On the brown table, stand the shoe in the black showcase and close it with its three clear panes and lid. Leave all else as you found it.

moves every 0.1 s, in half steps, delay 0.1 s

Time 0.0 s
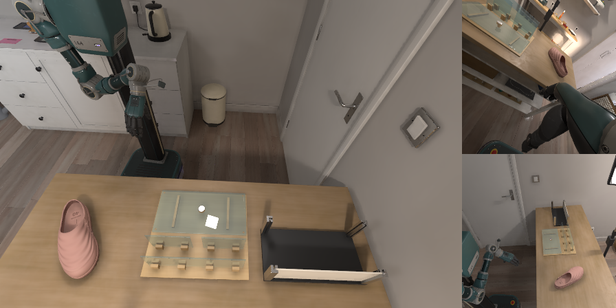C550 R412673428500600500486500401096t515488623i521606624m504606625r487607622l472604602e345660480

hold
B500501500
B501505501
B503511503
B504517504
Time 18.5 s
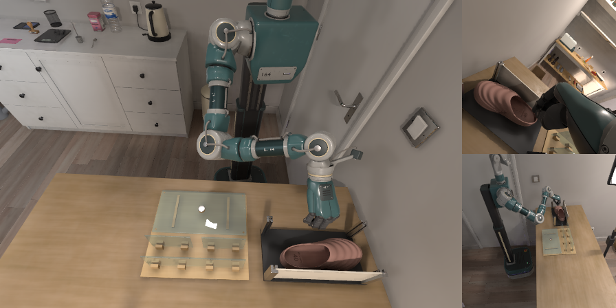C550 R570646311503600495512494401000t514550620i522553625m503550623r488550620l473552609e495634367

R508520497502498502500t505521488i498483492m501495498r500501500l499502500
R513542492502494502500t503504497i499496497m501504500r500509502l498509501
R518564485505492503500t502482504i500513501m500514502r500518502l499515501
R519576482505490503500t502474504i501513500m500514501r500514501l501516500
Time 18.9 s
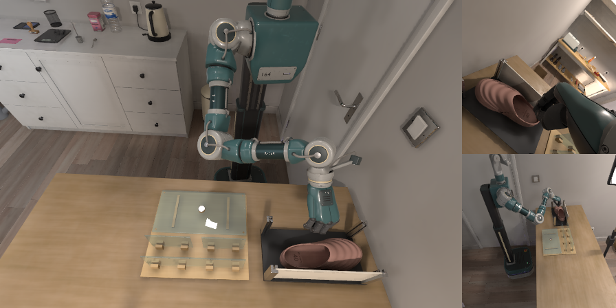C550 R572652309502600496515496401000t514549620i520555625m504553623r488555621l471558610e496634368

R519582482505492503500t501476504i500513500m500510501r500510500
R516578485505492503500m501508501r500506500l501506499
R511570492
R504564499m500504500
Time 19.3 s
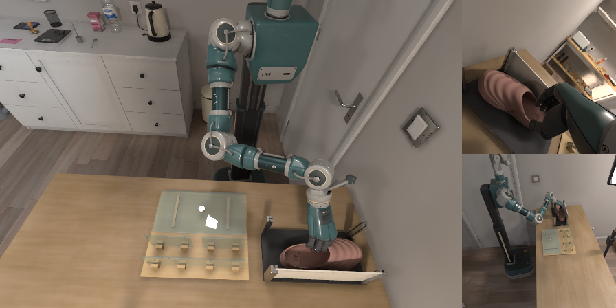C550 R575669305500600500521501402029t515525624i521569625m504567625r488569621l473572609e498637370

R501562504e498512513
R500558502
R500552502
R503542504
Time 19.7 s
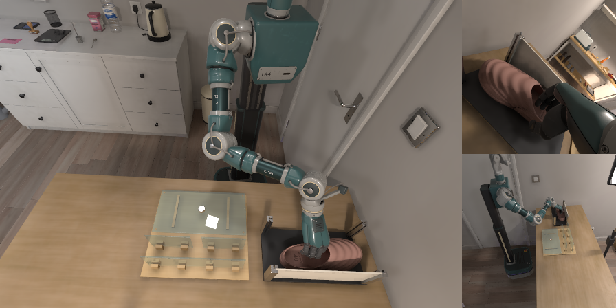C550 R575682305500600500521500402031t515524624i521569625m504570625r488570621l472572609e499639373

R502522502
R502508502
hold
hold
Rt500502500i500498500m500498500r500497500l500497500
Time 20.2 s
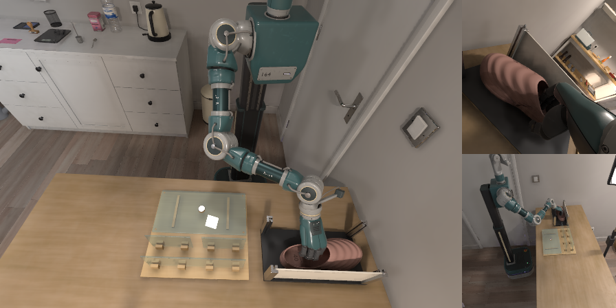C550 R576686305500600500521500402031t515524624i521569625m504570625r488570622l472572609e499641374

Rt500505500i500496500m500496500r500495500l500495500
Rm500496500l500495500
Rt500504500i500496500m500495500r500495500l500495500
Rt500503500i500496500m500496500r500495500l500495500
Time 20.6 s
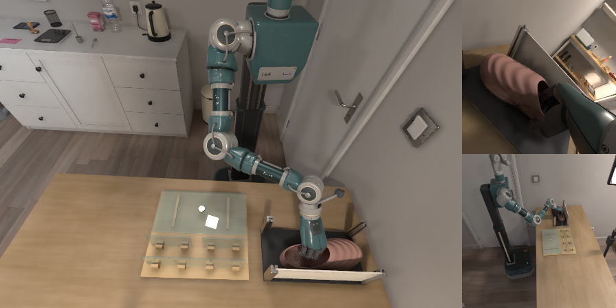C550 R576686305500600500521500402023t515528624i521566625m504566625r488566622l472567609e499641375

Rt500503500i500496500m500495500r500495500l500495500
Rt499503500i500496500m500495500r500495500l500495500
Rt499503500i500496500m500495500r500495500l500495500
Rt500504500i500496500m500495500r500495500l500495500
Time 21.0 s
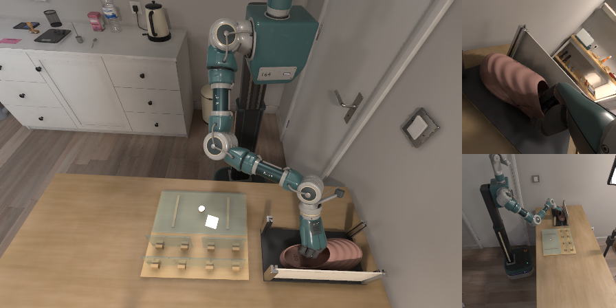C550 R576686305500600500521500402014t515532624i521561625m504560625r488559622l472561609e499641375

Rt500504500i500496500m500495500r500495500l500495500
Rt500504500i500496500m500495500r500495500l500495500
Rt500504500i500496500m500495500r500496500l501496500
Rt500504500i500495500m500496500
